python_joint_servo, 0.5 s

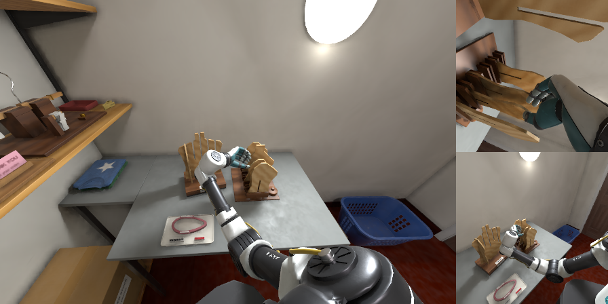R joints 28 3 85 -60 -88 -6, 481 -425 210, -42 -76 -50, 88 -48 -1, 16, tips 15 31 125, 21 62 125, 4 63 126, -12 63 121, -27 65 109. Torso joints 361. Base. Head -33 36. Camera 80 -50 696, 66 -44 -61, -54 -84 1
arm.servo_j([0.493, 0.060, 1.479, -1.046, -1.531, -0.098])
arm.gripper.move(0.016)
arm.move_thumb(0.015, 0.031, 0.125)
arm.move_index(0.021, 0.062, 0.125)
arm.move_middle(0.004, 0.063, 0.126)
arm.move_ring(-0.012, 0.063, 0.121)
arm.move_little(-0.027, 0.065, 0.109)
torso.move(0.361)
base.move(0.000, 0.000, 0.000)
head.move(-0.575, 0.629)

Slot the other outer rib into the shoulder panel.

arm.servo_j([0.456, 0.090, 1.507, -1.026, -1.523, -0.089])
arm.move_index(0.021, 0.062, 0.126)
arm.move_middle(0.004, 0.063, 0.125)
arm.move_little(-0.027, 0.066, 0.109)
